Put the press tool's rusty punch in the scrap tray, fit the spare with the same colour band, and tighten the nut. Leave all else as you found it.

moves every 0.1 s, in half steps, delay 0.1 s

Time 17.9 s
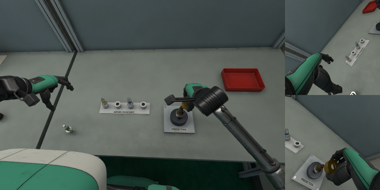C558 R538640325500600500506500600041t515521624i522577625m503578625r488571622l472573609e580617233 L414625328500600500456500410084t515502624i524403626m506404625r490460566l479461560e334616278

R559516488e482374438 L482524486501520499500t500495500m500505500
R569522487 L481528488500522500500t500495500i500503500m500505500
R585536484t504542483i498473493m502485496 L480536483499530499500t500495500i500504500m500505500
R590552481 L477542477499536499500t500495500i500508500m500505500
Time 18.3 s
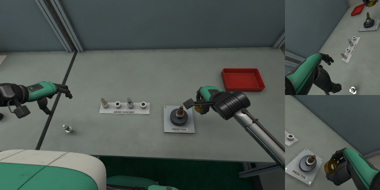C558 R551644322500600500506500600041t515521624i522577625m503578625r488571622l472573609e578591219 L410631325499600500441500419073t515496624i524408626m506409625r490460566l479461560e328611265

R572570484 L472546474500536500500t500496500i500509500m500505500
R543584488 L470546476500536500500t500492500i500510500m500508500
R516592494 L467546478500536500500t500496500i500504500m500505500
R503594497 L468546483500536497500t500493500i500504500m500505500
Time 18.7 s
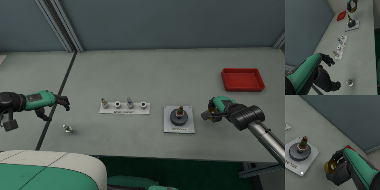C558 R564659319500600500506500600041t515521624i521577626m504578626r488571622l472573609e576587215 L404640320500600500422500437057t515490625i524419626m506417626r490460566l479461560e325599249

R497584500 L474546483501532499500t500497500i500505500m501505500
R500570500 L482546486500524500500t500496500m501505500
R501548499 L491548490t500496500i500504500m500505500
R500530500t502526493i499483497m501490498 L496544496t500499500m500501500
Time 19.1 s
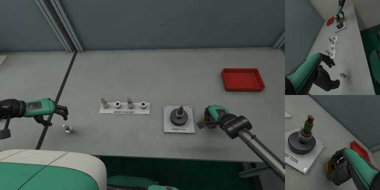C558 R564676320500600500506500600041t515521624i521577625m504578626r488571622l472573609e578593219 L400650317500600500411500454047t515485624i524424626m507423626r490460566l479461560e325595242

R499512499t500505500i500497500m500498500 L497526497t500488499i499507499m500506499r500500498l500500498
Rt500499500i500501500m500501500r500501500l500501500 Lt499500500i500501500m500501500r500500499l501500500
R499506499i500502500m500502500r500502500l500502500 Lt500499500i500499500r500500501
Rt500499500i500502500m500502500r500503500l500503500 L503498500r500500501l500500501
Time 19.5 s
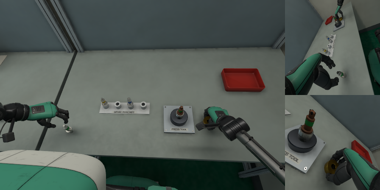C558 R564678320500600500506499600045t515519625i521578626m504580626r488571622l472573609e579594220 L399655316500600500411500454037t515479624i523428625m506426625r490460565l479461559e325594242

Rt500498500i500502500m500502500r500503500l500504500
Rt500491500i500507500m500507500r500510500l501508500
Rt500487500i500510500m500510500r500513500l501510500
Rt500490500i500507500m500507500
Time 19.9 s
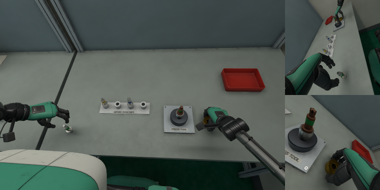C558 R564678319500600500506500600054t515514625i521583626m504585626r488578622l473580609e579595220 L400654316500600500411500454041t515481624i524425626m506425625r490460566l478461560e325594242

Rt500496500i500502500m500501500
Ri500497500m500497500l500503500
Rm500496500
hold
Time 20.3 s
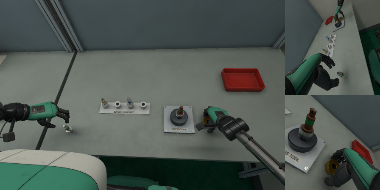C558 R564678319500600500506500600064t515508625i521587626m504588626r488586622l473587609e579595220 L400654316500600500411500454041t515481624i524425626m506425625r490460566l478461560e325594242

hold
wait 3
R500500503
hold
hold
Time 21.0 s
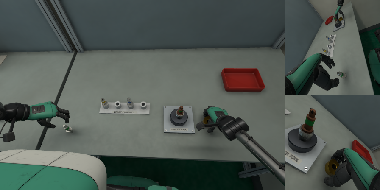C558 R564678320500600500506500600063t515508625i521585626m504586626r488586622l473588609e579595220 L400654316500600500411500454041t515481624i524425626m506425625r490460566l478461560e325594242

hold
R500472500t500501500i500501500r500499500
R501440499t500507500i500498500m500498500l500499500
R500410500t500502500i500499500
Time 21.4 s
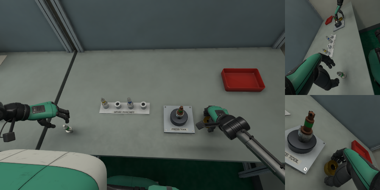C558 R564675320500600500506500600062t515508625i521586626m504586626r488586622l473588609e579594220 L400654316500600500411500454041t515481624i524425626m506425625r490460566l478461560e325594242

R497396500t500507500i500496500m500497500r500498500l500498500
R483394502t501518498i499490499m500493499
R463402503t500501500i500499500m500497500r500498500l500498500
R437420510t500500499i500499500m500498500r500497500l499497500
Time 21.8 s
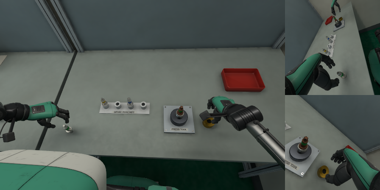C558 R562655320500600500506500600044t515521624i521579625m504580625r488584622l473586609e576586215 L400654316500600500411500454041t515481624i524425626m506425625r490460566l478461560e325594242

R415440516t500494500i501500500m500498500r500495500l499495500 L500502500t500498500i500503500m500502500
R414462518t500498500i500497500r500495500l499497500 L500514500t500492499i500504499m500504499r500500499l501500499
R423474515l500498500 L501528499t500498500i500502500m500502500r499500500l501500500
R431484513t500502501i500498500m500497500r500498500l500499500 L503538497t500492499i500504499m500504499r500500499l500500499
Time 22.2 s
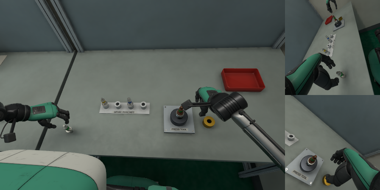C558 R546643323500600500506500600047t515516624i521578626m504578625r488579622l472581610e578591219 L400656316500600500411500454034t515477624i524428625m506428625r490460566l479461559e325595242

R434502513t500504500i500498500m500499500r500496500l500496500e508666581 L502542496t500501500i500501500m500501500r500500501l500500501
R435520515t500500501i500499500r500497500l500498500e491660583 L500544497t500492498i500504499m500504499r500500499l500500499
R450538513t500504500i500495500m500495500r500495500l500496500e487598552 L500542500t500501501i500501501m500502501r500500501l501500500
R474554504t500507499m500498500r500495500l500495500e494528511 L499536501t501491498i500504499m500504499r500500499l500500499
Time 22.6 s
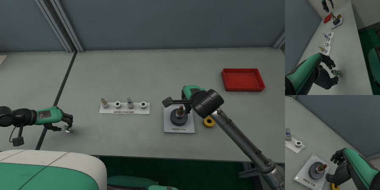C558 R532644326500600500507500600044t515518625i521576626m504577625r488576622l472578609e580619233 L400665315500600500411500454027t515473623i524431625m506431625r490460566l479461559e325595244

R493560498t500501500i500499500m500499500r500498500l500499500e501502486 L499524499t500504501i500499501m500499501
R501550499t500504500i500496500m500496500r500496500l500497500 Lt500498500i500504500m500504500r500500501l500500501
R501532499t501510498i500494499m500496499l501497500 Lt499495502i500508501m500509501r500500501
Rt500501500i500499500m500499500r500499500l501500500 Lt500491498i499505499m500505498r500499500l501500500
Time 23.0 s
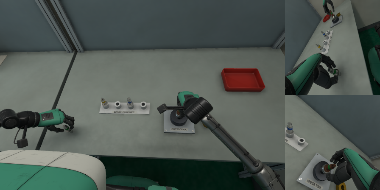C558 R531655326500600500506500600035t515522625i521572626m504572625r488571622l472575610e579623234 L400669315500600500411500454024t515472624i524433625m506433625r490460566l478461559e325597246

R500502500t500501500i500499500m500499500r500499500l500498500 L500500500t500501500i500501500m500501500r500499500
Rt501512497i499493498m500496499r500495500l500494500 Lt500501500i500503500m500499500
Rt500501500i500497500m500497500r500496500l500497500 Lt501491498i500506499m500505499r500500499
Rt499505500i500493500m500493500r500494500l500494500 Lt503474491i498513496m499513495r500500497l500500498
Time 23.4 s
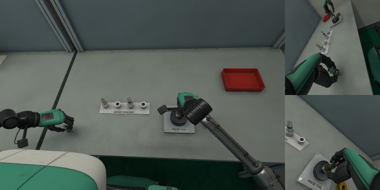C558 R531656326500600500506500600021t516531623i521566624m504569625r488568622l472570610e579622233 L400669316500600500411500454017t515469624i524438626m506437625r490459566l479461559e325597246

Rt499498502i500493501m500490501r500494500l500494500 Lt504464482i497517492m499518491l500500497
Ri500496500 Lt504468484r500500497
Rt500502500i500501500m500495500r500495500l500494500 Lt504468483i497517492m499518491r500500497l501499497
Rt500504500m500498500 Li497518493
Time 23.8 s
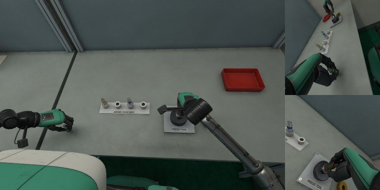C558 R531656326500600500506500600015t515531624i521562626m504560626r488561622l472564610e579622233 L400669316500600500411500454008t516463623i523440624m506439625r490459563l479461556e325597246

Rt501509498i500494499m500497499r500495500l500494500 Lt503468483r500500497l501499498
Rt502523491i499485496m501493497r500495500 Li498519492r500500497l500500498
Rt504532484i499479492m501489495 Lt502470484i498520491l500500498
Rt503524489i499484494m501492496 Lt502470485r500499497l500500498
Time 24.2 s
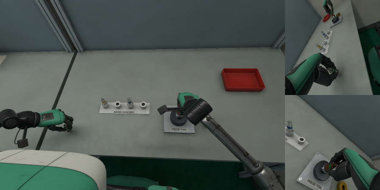C558 R531656326500600500506500600009t515536624i521562626m504559625r488556622l472558610e579622233 L400669315500600500411500454007t517462623i522439625m503441624r490459559l479460554e325597246

Rt502522491i499483494m500491496r500498500l500498500
Rt502519492i499484494
Rt501518493i499485495m500492497 Lt501470484r499499499l500499499
Rt501516494i499487496m501493498
Rt501514495i499488496m501495498 Lt500470485
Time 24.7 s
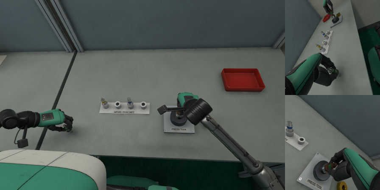C558 R531656326500600500506500600008t516536623i522562626m503558625r488553622l472556610e579622233 L400669316500600500411500454007t517462623i521439625m503441624r490458557l479460552e325597246

Rt501512496i499489497
Rt500509497i499491497m500496498 Lt499471486i500517493m503515492r500499499l500499499
R500496500t500508497 Lt498477490i500514495m503512494
R500490500t500508498i499492498m500497499 Lt496482493i500511496m502510495
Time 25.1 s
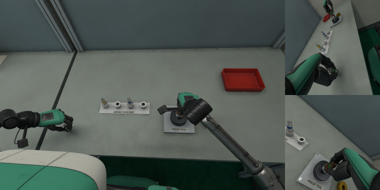C558 R531656326500600500506500600009t516535624i522561626m504558625r488553622l472555610e579622233 L400669316500600500411500454007t516462623i522439625m503441624r490458556l478459551e325597246

R500476500 Lt496486495i499508497m500509496
R499464499t501512496i499491497 Lt497490496i499505498m500507497
R499450499 Lt499493497i499503499m501506497
R500440500t501510496i499492497 Lm501507497
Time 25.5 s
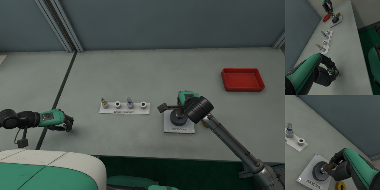C558 R531652326500600500506500600010t515534624i522561626m504558626r488553622l472555610e579623234 L400669316500600500411500454009t512464623i524442624m506438625r490457556l478458550e325597246

R514438506500502500500 Lt502488496i499503499m500509496
R532444517500506500500t501512496i499491497m501496498 Lt503481493i499507498m499512495l500500501
R557462535500510500500t501516494i499489496m501495497 Lt504475491i498509497m499514494
R579486547500514500500t502520493i499487495m501494497 Lt505476491
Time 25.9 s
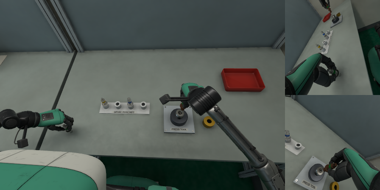C558 R534641327500600500508500600009t515535623i521561626m504558626r488553622l472555610e578624238 L400669315500600500411500454009t511465623i523442624m506438625r490457556l478458551e325597246

R593502554500516500500t502521492i499486495 Lt505478491
R594504555500516500500t502522491m500493497 Lt505481493i499508497m499513495l501500500
R594502555500516500500t502521492 Lt504484495i499506498m499511496
R594502555501518499500t502519493m500494497 Lt504487496i499505498m500510496
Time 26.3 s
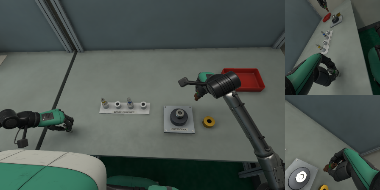C558 R551640338499600500518501598008t515536623i522561626m504558625r488553622l472555610e577625242 L400669315500600500411500454009t512464623i523442624m506438625r490457556l478458551e325597246

R594502555501518499500t502518493 Lt503489497i499504499m500508497
R593504554501516499500t502516495i498488496 Lt503492497i499502499m500507497
R593504554501516499500t501514495m501495498 Lt503494498i499501499m500506497
R596504554500518497500t501513496i499489496 Lt502495499i499501500m500505498
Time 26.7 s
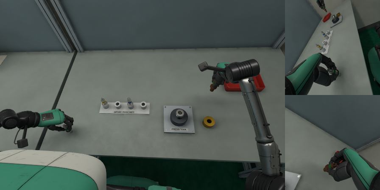C558 R570640349499600499530501596008t515536623i522561626m503557625r488553622l472555610e575628250 L400669315500600500411500454010t513465624i524442625m506438625r490457556l478458551e325597246

R599502554500518497500t501511496i499490496m501496498 Lt502492498i499503499m500506497
R599502554503516497500 Lt502486495i499506498m500508496
R597504555503516497500i499491497 Lt502484494i499507497m500509496
R596506557503518497500t501515495i499489496 Li499506498
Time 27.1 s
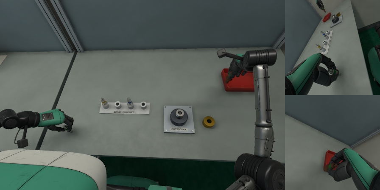C558 R590641360499600499540502591009t515535624i521561625m504557625r488553622l472555610e570627261 L400669316500600500411500454010t515466624i523441625m506439625r490457556l478458551e325597246

R582524547502516496500t502521492i499486495m501494497 Lt502484495i499507498
R563546535502512496500t502522492i499485495 Lt502482494i499508498m499510496
R537560521m501493497
R516558509t502520492 Lt502484494i499507497m499509496
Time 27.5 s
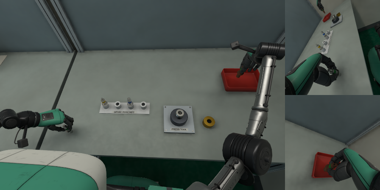C558 R607647369499600499549501587009t515536623i521561625m504558625r488553622l472555610e563621274 L400669316500600500411500454010t515465624i524441625m507439625r490457556l478458551e325597246

R504542502501502499500t502518493i499485495 Lt501487496i498505498m500508497
R500518500t501515495i499487496m500494498 Lt501489496i499504498m500507497
Rt501512496i499488496m500495498 Lt501494498i499502499m500505498
R499496499501500499500t501510496i498490496m500496498
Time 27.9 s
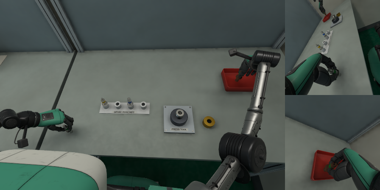C558 R609656371499600499551501586008t516536624i522561626m504558626r488553622l472555610e562623275 L400669316500600500411500454010t515465624i523441625m507439625r490457556l478458551e325597246

Rt500507498i498492497 Lt501492498
Rt500506498i499493497 Lt501489497i499504499m499506497
Rt501510497i499492497 Lt501486496i499506499m499508497
R500514500t502517494i499489496m501496498
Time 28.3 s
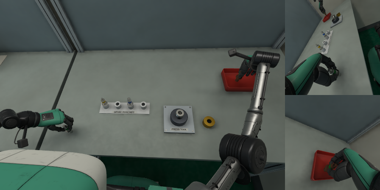C558 R609656371500600500551500586010t515534624i521560625m504557625r488553622l472555610e563624274 L400669316500600500411500454011t515466624i524441625m506439625r490457556l478458551e325597246

R500536503t502519493i499488496m501495498
R500550503t502520492i499487495 Lt501489496i499504498m500507497
R499546501t502520492i499486495m500494498 Lt501492498i499503499m500505498
R499536499t502519493 Lt501495498i499501499m501504498
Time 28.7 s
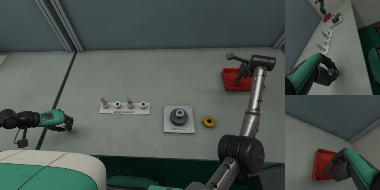C558 R609662371500600500551500586009t515535624i521561625m504558625r488553622l472555610e562626274 L400669315500600500411500454010t515465624i524441625m506440625r490457556l478458551e325597246

R497526500t501517494i499487496
R499516499t501508498i500494498m501498499 Lr500500501
Rt500499500i501500500m501501500 Lt500491498i500503499m500505498l500501501
Ri500501500m501502500r500501500l500501500 Lt501486495i499506498m499507497
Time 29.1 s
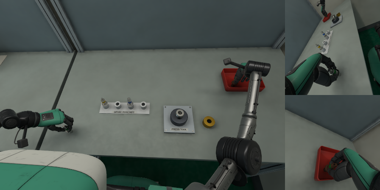C558 R608668371500600500551500586009t515535624i521561626m503557626r488553622l472555610e562628273 L400669316500600500411500454011t516466624i523440625m507440625r490457556l478458551e325597246

R500502500t500499500i500502500m500502500r500502500l500502500 Lt501481493i499509497m499510496
Rt500498500i499502500m500503500r500503500l500504500 Li499508498r500500499l501500499
Rt500497500i500504500m500504500r500505500l500505500 Lt501483494
Rt499490500i500508500m500512500r500514500l499512500 Lt501484495m500509496
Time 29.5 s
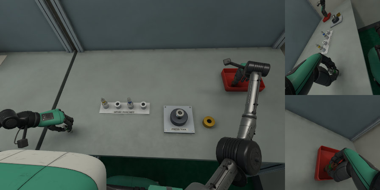C558 R608668371500600500551500586014t516533624i521563626m504560626r488555622l472557610e562629273 L400669316500600500411500454009t516465624i524441625m506440625r490457557l478459552e325597246

Ri500506500m500509500l500512500 Lt501486495i498506498
Rt500494501l500511500 Lt500488496i498505498m500507497
Rr500505500 Lt500490497i499503499m500506498r500499500
Lt500491497m500505498
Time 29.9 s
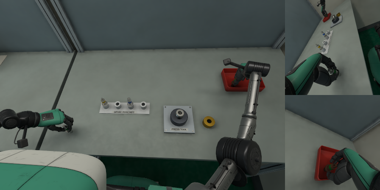C558 R608668371500600500551500586031t515524624i521570626m504570626r488568622l472570610e562629273 L400669316500600500411500454010t515465624i523441625m507440625r490457556l478459551e325597246

Lt500492498
Li499503499
hold
Lt500492498
